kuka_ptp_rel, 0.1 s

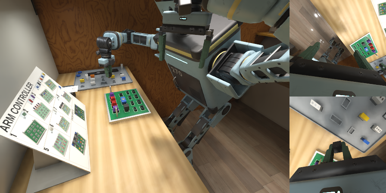R joints 122 70 -88 117 -88 93 -82, 446 -356 895, 0 -1 -100, -78 -62 1, 25. L joints 162 52 -85 114 -49 112 -78, 354 241 1160, 0 0 -100, 52 -86 0, 110. Torso joints 351. Base. Camera 630 556 1293, -38 -75 -54, -89 45 0

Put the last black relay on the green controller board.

R: PTP_REL {A1 -0.45, A2 -2.90, A3 0.58, A4 1.17, A5 0.27, A6 0.13, A7 -1.41}
R: GRIP(15.9)
